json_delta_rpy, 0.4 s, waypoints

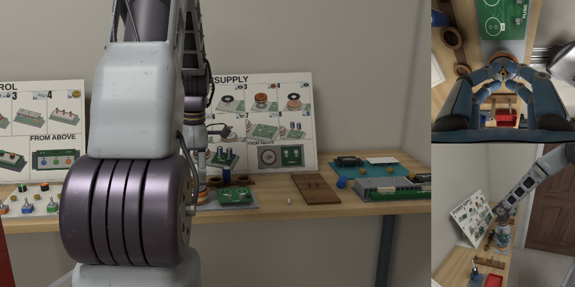R 762 237 66, -1 2 -100, -81 -58 -1, 6, tips 18 -10 145, 18 11 144, -18 11 144, -18 -11 144. Base. Camera -15 -300 476, 81 49 -32, 51 -86 -2

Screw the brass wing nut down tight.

{"arm": {"position": {"x": -0.1, "y": 0.3, "z": 0.1}, "rotation": {"roll": 0.1, "pitch": 0.0, "yaw": 0.3}, "grip": 0.28, "thumb": {"thumb_x": 0.0, "thumb_y": -15.7, "thumb_z": 1.0}, "index": {"index_x": 0.0, "index_y": 15.2, "index_z": 2.3}, "middle": {"middle_x": 0.0, "middle_y": 4.2, "middle_z": 1.9}, "ring": {"ring_x": 0.0, "ring_y": -3.5, "ring_z": 2.1}}, "base": {"forward": -0.2, "left": -0.1, "turn_left": 0.0}}
